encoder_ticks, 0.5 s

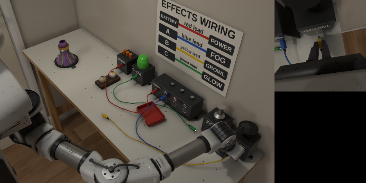R joints 79 90 -87 67 -84 64 -14, 796 -456 56, 50 0 -87, 0 -100 0, 12. Torso joints 505. Base. Camera 130 -705 923, 48 57 -67, 76 -65 -1
2951,3076,1064,2814,1089,2778,1892,12,505,0,0,2048

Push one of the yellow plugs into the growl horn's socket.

2900,3072,1064,2742,1094,2779,1868,0,505,0,0,2048
